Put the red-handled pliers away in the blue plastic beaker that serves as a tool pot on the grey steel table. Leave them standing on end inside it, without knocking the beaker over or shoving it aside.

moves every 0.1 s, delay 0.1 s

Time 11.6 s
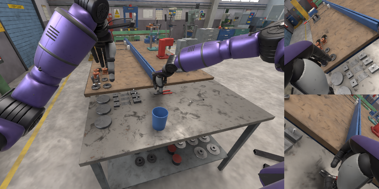C534 R533642470500600501474500596020t529549696i530614698m511576630r483570616l463569604e624518354 L454569411500600500525500403168t526519716i537318718m507317719r478316713l451319680e391573318

hold
R500501499
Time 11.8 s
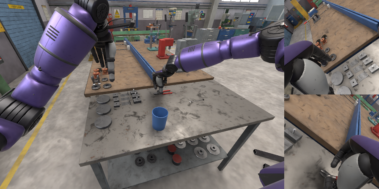C534 R533641470500600501473499596020t529549696i530614698m511576630r483570616l463569604e624518354 L454569411500600500525500403168t526519716i537318718m507317719r478316713l451319680e391573319

R500503499
R501504499
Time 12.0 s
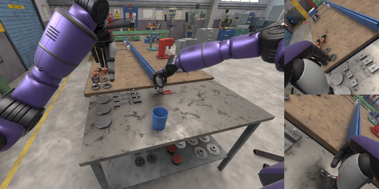C534 R533642470500600501473499596020t529549696i530614698m511576630r483570616l463569604e624519354 L454569411500600500525500403168t526519716i537318718m507317719r478316713l451319680e391573319

R502505499
R501505498
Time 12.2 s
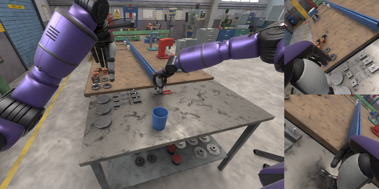C534 R534643471500600501473499596020t529549696i530614698m511576630r483570616l463569604e624519354 L454569411500600500525500403168t526519716i537318718m507317719r478316713l451319680e391573319

R501505498500500500500
R500505498
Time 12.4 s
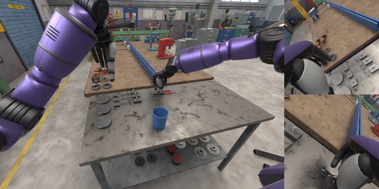C534 R534644470500600501473499596020t529549696i530614698m511576630r483570616l463569604e623520354 L454569411500600500525500403168t526519716i537318718m507317719r478316713l451319680e391573319

R501505498
R501505498
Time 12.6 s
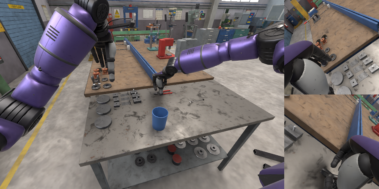C534 R534645471500600500473500596020t529549696i530614698m511576630r483570616l463569604e623520355 L454569411500600500525500403168t526519716i537318718m507317719r478316713l451319680e391573319

R501504498
R500504498
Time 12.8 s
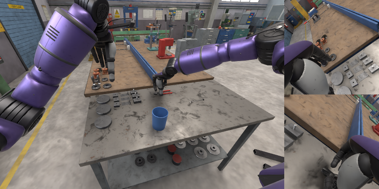C534 R534647470500600500473500596020t529549696i530614698m511576630r483570616l463569604e623521355 L454569411500600500525500403168t526519716i537318718m507317719r478316713l451319680e391573319

R500504498
R501504498
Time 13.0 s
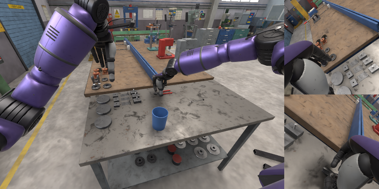C534 R534648470500600500473500596020t529549696i530614698m511576630r483570616l463569604e623521355 L454569411500600500525500403168t526519716i537318718m507317719r478316713l451319680e391573319

R501503498
hold
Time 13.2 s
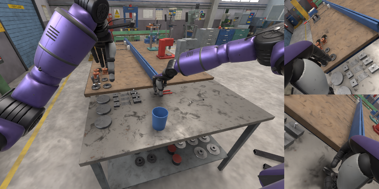C534 R534649470500600500473500596020t529549696i530614698m511576630r483570616l463569604e623522355 L454569411500600500525500403168t526519716i537318718m507317719r478316713l451319680e391573319

hold
R501498498
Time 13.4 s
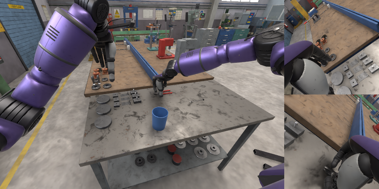C534 R534649470500600501473499596020t529549696i530614698m511576630r483570616l463569604e623522355 L454569411500600500525500403168t526519716i537318718m507317719r478316713l451319680e391573319

hold
hold
R500500498i500495500
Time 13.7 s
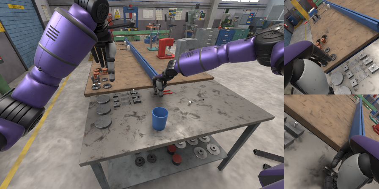C534 R534649470500600501473499596020t529549696i530614698m511576630r483570616l463569604e623522355 L454569411500600500525500403168t526519716i537318718m507317719r478316713l451319680e391573319

R500501498500500501500
R501501498i500495500
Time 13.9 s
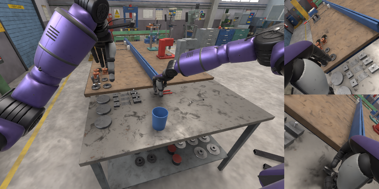C534 R534650470499600501473499596018t529549696i530611698m511576630r483570616l463569604e623522355 L454569411500600500525500403168t526519716i537318718m507317719r478316713l451319680e391573319

Rt500506500i501495500
Ri501495500
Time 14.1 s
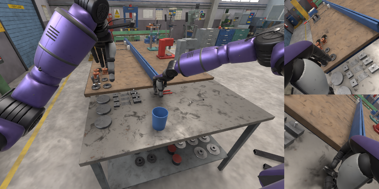C534 R534650470499600500473499596017t529549696i530609698m511576630r483570616l463569604e623522355 L454569411500600500525500403168t526519716i537318718m507317719r478316713l451319680e391573319

Rt500506500i501495500
Rt500503500i500499500
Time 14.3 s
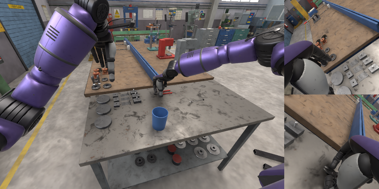C534 R534650470499600501473499596011t529554696i531606698m511576630r483570616l463569604e624522355 L454569411500600500525500403168t526519716i537318718m507317719r478316713l451319680e391573319

Rt500503500i499501500
Rt500503500
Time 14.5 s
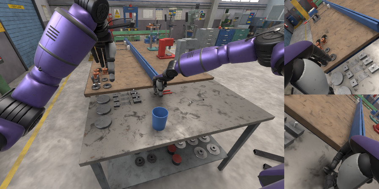C534 R534650470499600500473499596009t529556696i531606698m511576630r483570616l463569604e623522355 L454569411500600500525500403168t526519716i537318718m507317719r478316713l451319680e391573319

Rt500504500
Rt500499499i500499499
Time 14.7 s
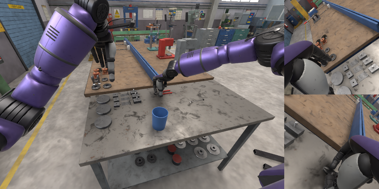C534 R534650470499600500473499596008t529558696i530607698m511576630r483570616l463569604e623522355 L454569411500600500525500403168t526519716i537318718m507317719r478316713l451319680e391573319

Rt500504498i501493497m500500497r500500498l500500498
Rt501511495i502486494m500499494r500500495l501500495
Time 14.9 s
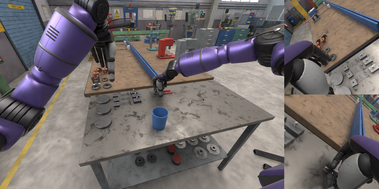C534 R534650470499600501473499596007t529558696i530606698m511576630r483570616l463569604e623522355 L454569411500600500525500403168t526519716i537318718m507317719r478316713l451319680e391573319

Rt502519493i504480491r500500495
Rm500500494r500500495l501501496
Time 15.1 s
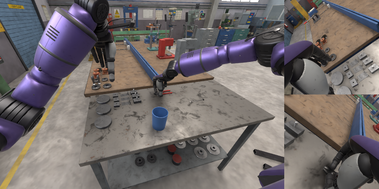C534 R534650470499600500473499596004t529559695i531603697m511576626r483570612l463569601e623522355 L454569411500600500525500403168t526519716i537318718m507317719r478316713l451319680e391573319

Rt502519493i503482492m500500494r500501495l501501496
R500495498500499501500m500500494r500501495l501501496
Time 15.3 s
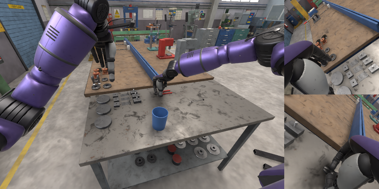C534 R534650470499600500473499596003t530560695i532602697m511576623r483570610l463569599e623522355 L454569411500600500525500403168t526519716i537318718m507317719r478316713l451319680e391573319

R500490498499498504500m500500495r500501495l501501496
R502482496497498508500m500500495r500501495l500501496
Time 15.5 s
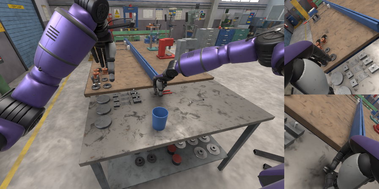C534 R534649470498600500472499596003t530560695i531603697m511575619r483571606l463570596e624522355 L454569411500600500525500403168t526519716i537318718m507317719r478316713l451319680e391573319

R504476494496497511500m500500495r500501495l500501496
R507467493496496514500m500501495r499501495l500501496e526518494
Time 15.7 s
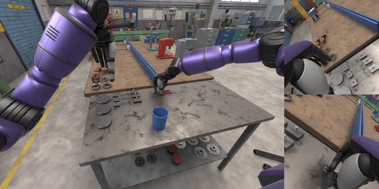C534 R534644469489599497470500595003t530560695i531603697m511576615r483571603l463571593e631524353 L454569411500600500525500403168t526519716i537318718m507317719r478316713l451319680e391573319

R509459492496496517500e529518492
R511451491496496519500m500502497r499502497l500502498e532521490
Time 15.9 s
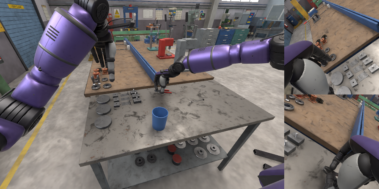C534 R535636467478597494467498594003t529560695i531602697m511576612r483572600l462572590e639525349 L454569411500600500525500403168t526519716i537318718m507317719r478316713l451319680e391573319

R513447491496497519500e530522490
R515446492496499519500m500502498r500503499l500501499e525521492
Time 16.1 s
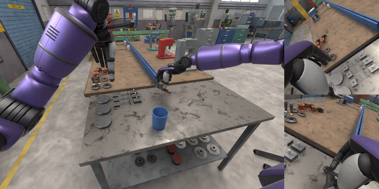C534 R536626465465593492465495593004t529560695i531602697m511578610r482573599l462573589e648526345 L454569411500600500525500403168t526519716i537318718m507317719r478316713l451319680e391573319

R513448492495501519500e521520492
R511454491494502519500r499502499e516522495
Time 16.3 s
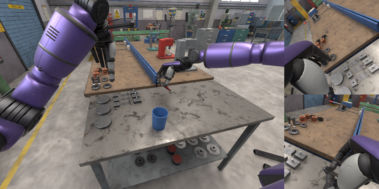C534 R538617464456589490465493594004t529560695i531602697m511578610r483574598l462573589e652527342 L454569411500600500525500403168t526519716i537318718m507317719r478316713l451319680e391573319

R507461492493504519500e511519497
R504465492493507518500e509515497
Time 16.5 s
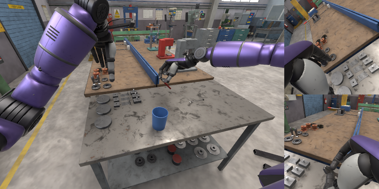C534 R539608462444582488468492595004t529560695i531602697m511579609r482575598l461573589e659529338 L454569411500600500525500403168t526519716i537318718m507317719r478316713l451319680e391573319

R500466490493509517500e508510496
R496469486493510515500
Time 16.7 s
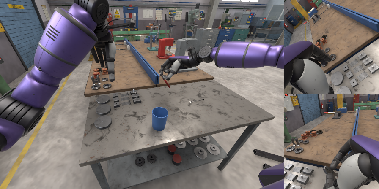C534 R538601460433574488475493597004t529560695i531602697m511579609r482575598l461573589e664531335 L454569411500600500525500403168t526519716i537318718m507317719r478316713l451319680e391573318

R491471482494511513500
R488476480495511510500
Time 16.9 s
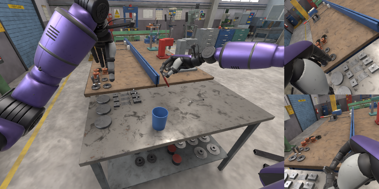C534 R537594458425565491484495599004t529560695i531602697m511579609r482575598l461573589e668530331 L454569411500600500525500403168t526519716i537318718m507317719r478316713l451319680e391573319

R487481480496509506500
R488486481496506503500
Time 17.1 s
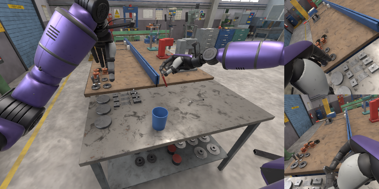C534 R534589454419558496494497600004t529560695i531602697m511579609r482575598l461573589e670525327 L454569411500600499525499403168t526519716i537318718m507317719r478316713l451319680e391573319

R488488482496505502500
R487489481496505502500
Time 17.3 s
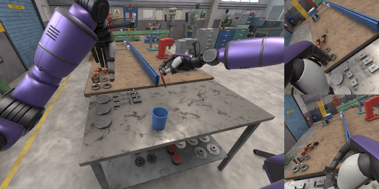C534 R531586451417555500499500600004t529560695i531602697m511579609r482575598l461573589e670517325 L454569411500600499525499403168t526519716i537318718m507317719r478316713l451319680e392572319

R486489478497505501500
R485490475498504501500
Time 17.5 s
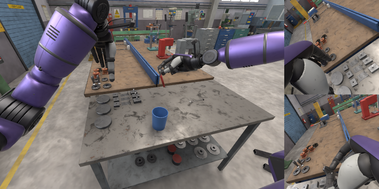C534 R529584447415552503505502600004t529560695i531602697m511579609r482575598l461573589e667507322 L454569411500600499525499403168t526519716i537318718m507317719r478316713l451319680e391572319

R485491474498504501500
R485493472498504501500
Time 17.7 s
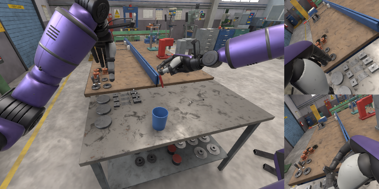C534 R527582443414550507510502599004t529560695i531602697m511579609r482575598l461573589e661495320 L454569411500600499525499403168t526519716i537318718m507317719r478316713l451319680e392572319

R483493461499504503500e470471500
R482494450500504505500e481481498
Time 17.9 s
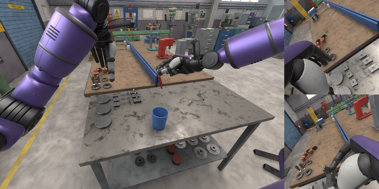C534 R524580437413547511515503599004t529560695i531602697m511579609r482575598l461573589e654484317 L454569411500600499525499403168t526519716i537318718m507317719r478316713l451319680e391572319

R486495443501502507500e496495499
R489497442502499509500t504519493e513513502
